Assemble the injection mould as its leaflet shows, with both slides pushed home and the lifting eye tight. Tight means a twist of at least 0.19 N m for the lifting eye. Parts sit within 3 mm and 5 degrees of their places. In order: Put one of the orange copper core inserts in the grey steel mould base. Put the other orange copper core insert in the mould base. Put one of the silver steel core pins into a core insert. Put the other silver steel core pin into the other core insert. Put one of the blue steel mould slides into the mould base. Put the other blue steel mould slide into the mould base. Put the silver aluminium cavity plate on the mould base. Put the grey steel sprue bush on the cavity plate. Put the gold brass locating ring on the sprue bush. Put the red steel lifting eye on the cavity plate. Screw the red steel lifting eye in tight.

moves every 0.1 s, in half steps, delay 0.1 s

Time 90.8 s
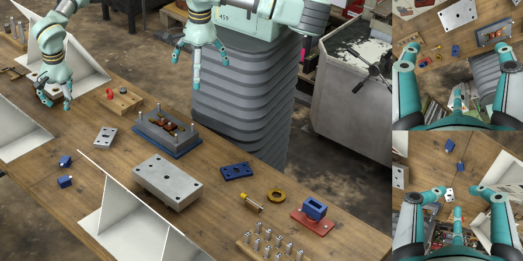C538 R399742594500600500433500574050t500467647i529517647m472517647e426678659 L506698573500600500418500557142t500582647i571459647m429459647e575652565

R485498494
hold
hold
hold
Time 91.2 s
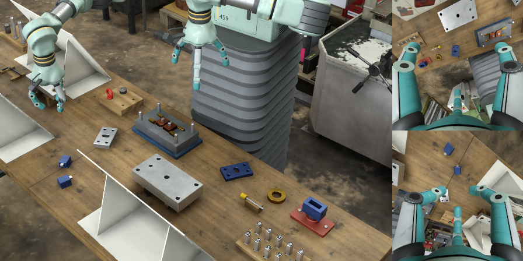C538 R395742592500600500428500569050t500467647i529517647m472517647e428679656 L506698573500600500418500557142t500582647i571459647m429459647e575652565

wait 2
R506496505
R508496507
R508496507
hold
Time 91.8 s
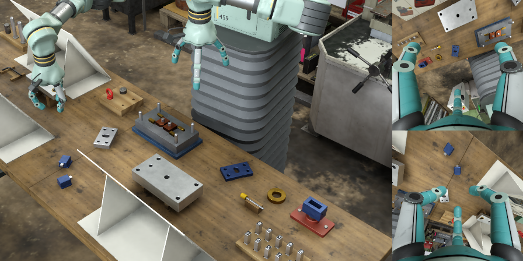C538 R396742593500600500428500569050t500467647i529517647m472517647e428678656 L506698573500600500418500557142t500582647i571459647m429459647e575652565

hold
hold
R506500505 L501500502
R506506505e507514490 L501506502e494512499
R505518504e507526490 L501518502e494524499
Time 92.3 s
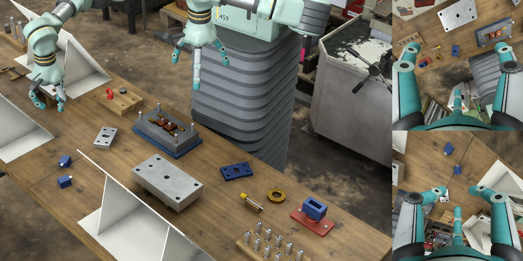C538 R396743593500600500428500569050t500467647i529517647m472517647e428678657 L506698573500600500418500557142t500582647i571459647m429459647e575652565

R504534505e509542488 L504534502e494538499
R504548505e509556488 L504548502e496550498
R504558505e507562490 L504558502e496558498
R505556504e507562490 L502556503e496558498
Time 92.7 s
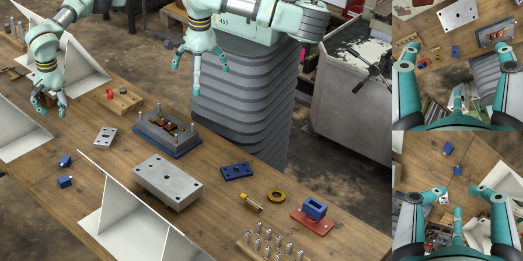C538 R396750593500600500428500569050t500467647i529517647m472517647e428686657 L506706573500600500418500557142t500582647i571459647m429459647e575659565

R504552505e507558490 L502552503e494554499
R504544505e509556488 L502546503e496550501
R504546505e509556488 L502546503e496552501
R505544504e509556488 L503546500e496552501
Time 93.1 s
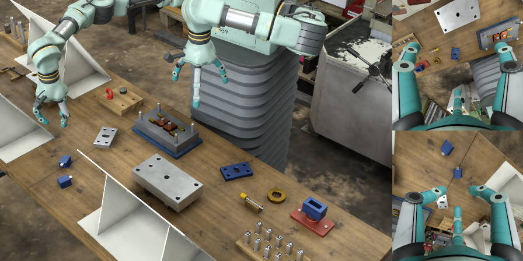C538 R396759593500600500428500569050t500467647i529517647m472517647e427694657 L506715574500600500418500557142t500582647i571459647m429459647e575668565

R505548504e509558488 L503548500e494554499
R504546502e509556488 L503548500e494552499
R504544505e509554488 L502544503e496550501
R504548505e509556488 L502548503e496552501
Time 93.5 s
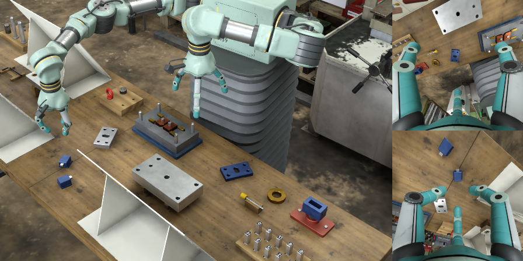C538 R396768593500600500428500569050t500467647i529517647m472517647e428703657 L506723573500600500418500557142t500582647i571459647m429459647e575676565

R504548505e507558490 L502548503e496554501
R505548504e507558490 L501548502e496554501
R504546502e507558490 L501548502e496554501
R504548502e507558490 L501548502e496554501
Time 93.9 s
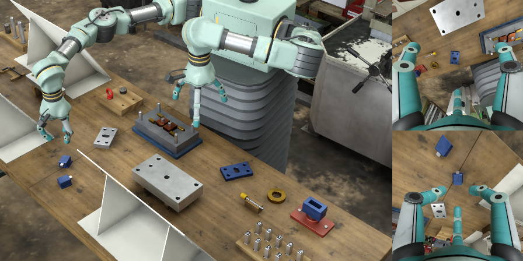C538 R396776593500600500428500569050t500467647i529517647m472517647e428711657 L506731573500600500418500557142t500582647i571459647m429459647e575685565

R502548503e507558490 L502548503e496554501
R504546505e507556490 L504546502e496552501
R504542505e507554490 L504544502e496550501
R505534504e507548490 L503534500e495544504
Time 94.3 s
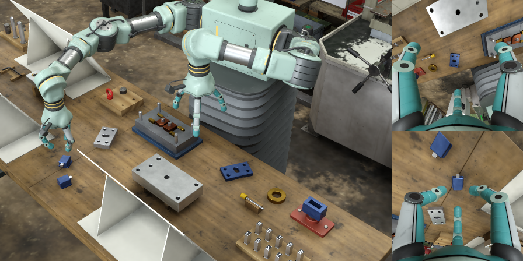C538 R396784593500600500428500569050t500467647i529517647m472517647e428720657 L506740574500600500418500557142t500582647i571459647m429459647e575693565

R505522504 L501522502
hold
hold
hold
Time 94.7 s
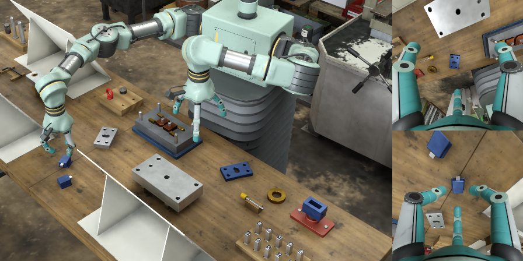C538 R396787593500600500428500569050t500467647i529517647m472517647e428723657 L506742573500600500418500557142t500582647i571459647m429459647e575697565

hold
hold
R502502503
R502506503500502500500
R502512506500506500500
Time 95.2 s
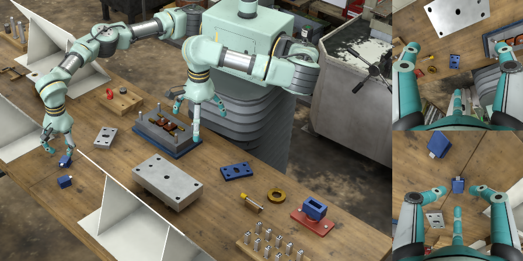C538 R396788593500600500428500569050t500467647i529517647m472517647e428723656 L506743573500600500418500557142t500582647i571459647m429459647e575697565

R502518506500508500500
R503526508498508501500
R504530505498506501500
R504532505
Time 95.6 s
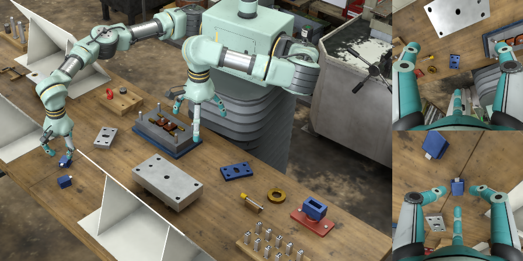C538 R396792593500600500431500572050t500467647i529517647m472517647e427725657 L506743573500600500418500557142t500582647i571459647m429459647e575697565

R502532503500502500500
R504530505
R504526505t500501500i499499500m501499500
R502518503t500505499i494497498m506497498
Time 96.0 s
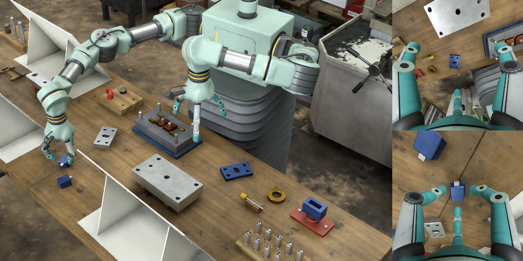C538 R396797593500600500432500573050t500467647i529517647m472516647e427729657 L506743573500600500418500557142t500582647i571459647m429459647e575697565

R502514503t500501500i499500500m501499500
Rt500501500i499500500
hold
hold
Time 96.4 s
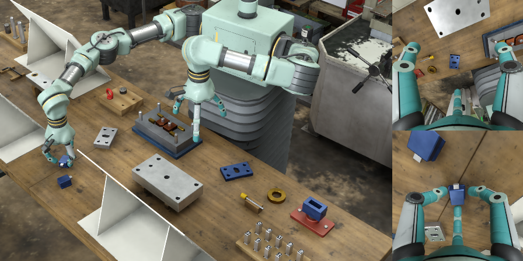C538 R396799593500600500432500573046t500469647i526516646m473515647e427730657 L506743573500600500418500557142t500582647i571459647m429459647e575697565

hold
R506500505t500502499i498499499m503499499
R506502505t500505499i494496498m507496498
R506502505t500501500i499499500m502499500
Rt500504499i495497499m506497498
Rt500500501i500500501m500500501
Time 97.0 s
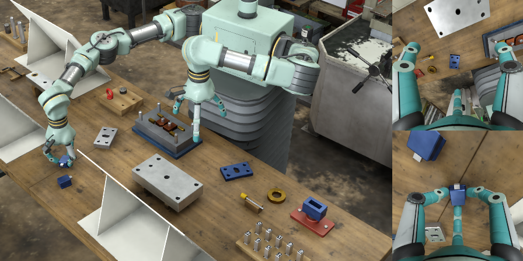C538 R396800593500600500432500573038t500472646i523514646m477513646e427730657 L506743574500600500418500557142t500582647i571459647m429459647e575697565

Rt500505499i495497498m506497498
Rt500505501i497498501m502499501
Rt500504500i498499501
Rt500498500i503502501m501499501
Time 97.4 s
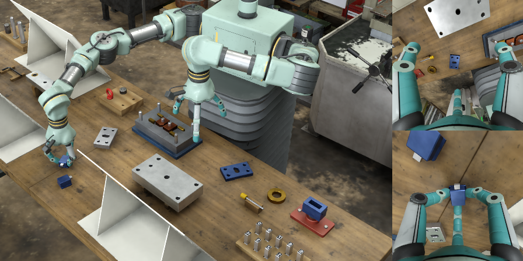C538 R396800593500600500432500573031t500476647i521512646m481511646e427730657 L506743573500600500418500557142t500582647i571459647m429459647e575697565

Rt500497500m503498501
hold
Rt500503499i496497499m502499499
Rt500508498i490494497m507496496
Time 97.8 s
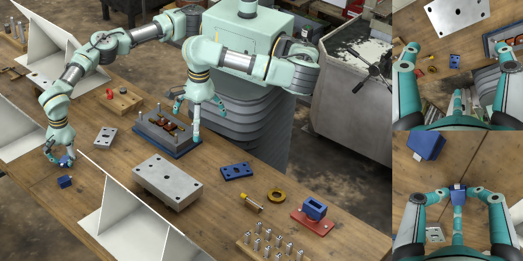C538 R396800593500600500432500573032t500474646i523514646m483510647e427730657 L506743574500600500418500557142t500582647i571459647m429459647e575697565

Rt500511496i486491494m511493493
Rt500507498i492495497m507496496
R504492502t500506498
R502488503
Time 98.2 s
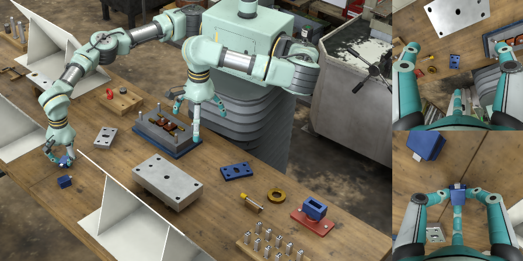C538 R396800593500600500432500573027t500477646i520512646m484509645e427730657 L506743573500600500418500557142t500582647i571459647m429459647e575697565

R502484503i492494496
R502480503i491494496
R502478503
R505478504t500507497
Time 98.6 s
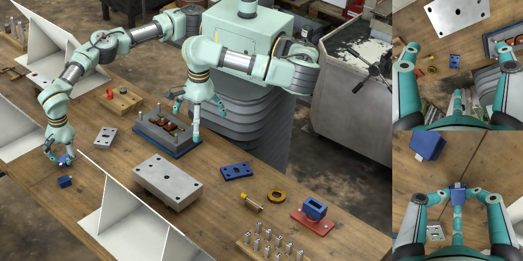C538 R396798593500600500432500573026t500477646i520512646m484509645e427729657 L506743573500600500418500557142t500582647i571459647m429459647e575697565

R506478505i490493495m507497497
R506480505t500509496i489492494m509496496
hold
hold
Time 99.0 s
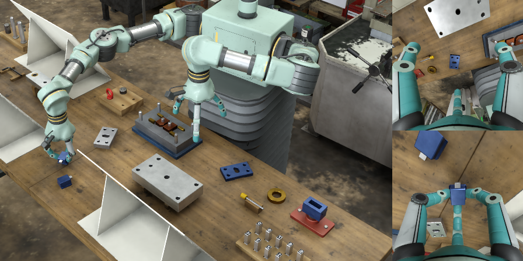C538 R396795593500600500432500573026t500478645i519512646m485509645e427727658 L506743574500600500418500557142t500582647i571459647m429459647e575697565

hold
hold
R508488507
R513478510500498500500
R521464514500496500500
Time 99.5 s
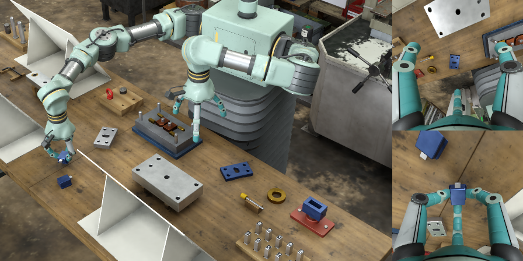C538 R396794594500600500432500573026t500478645i519512646m485509645e426726659 L506743573500600500418500557142t500582647i571459647m429459647e575697565

R529456518500492500500
R539448526500488500500
R548446531500484500500i489491494m508497496
R557446539502480499500
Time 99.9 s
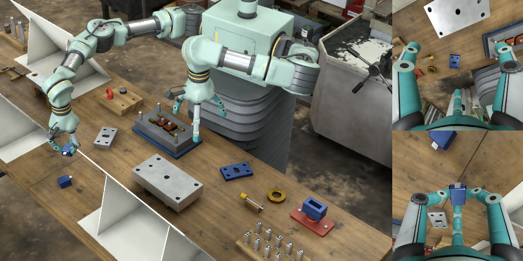C538 R402787597499600500427500569026t500478645i519512646m485509645e423720665 L506743574500600500418500557142t500582647i571459647m429459647e575697565

R561450544503476500500
R562456549504474499500
R563462550504472499500
R566464551504470499500
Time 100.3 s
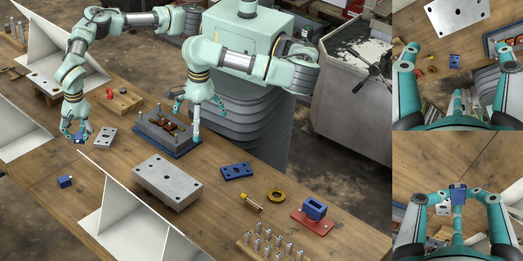C538 R412780604499600502418498557025t500478645i519512646m485509644e419713674 L506743574500600500418500557142t500582647i571459647m429459647e575697565

R569464551506468501500
R569466551506468501500m508498497
R569468551507468500500
R569474551507466500500
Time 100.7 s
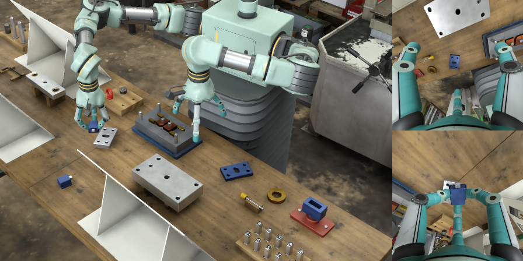C538 R423775613498600504409496541025t500478645i519512646m485509645e418708681 L506743574500600500418500557142t500582647i571459647m429459647e575697565

R569478551507466500500
R568482554507466502500
R570486553507466502500
R571488554507464502500
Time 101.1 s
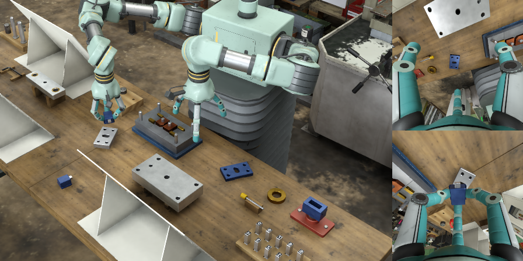C538 R434772621496600508403494522025t500478645i519512646m485509645e418705685 L506743574500600500418500557142t500582647i571459647m429459647e575697565

R571490551507462502500i488490494m507497498
R570490553507460502500
R569492551506458505500
R567494552506460505500
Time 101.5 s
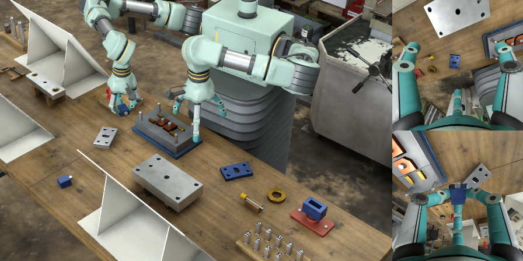C538 R445771630492599510400492500025t500478645i520512646m485509645e419702686 L506743574500600500418500557142t500582647i571459647m429459647e575697565

R567494552506462505500
R568496554505470504500
R567498555504476502500
R561512551503486500500
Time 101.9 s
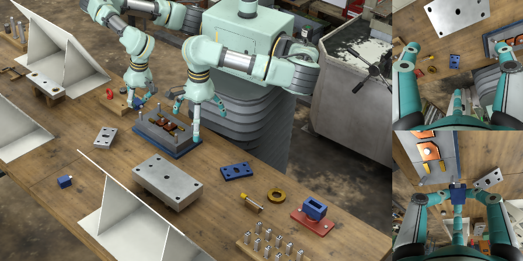C538 R456771639487599511403489480025t500478645i520512646m486509645e420699685 L506743574500600500418500557142t500582647i571459647m429459647e575697565

R555530546
R540546533
R524552519
R512544509
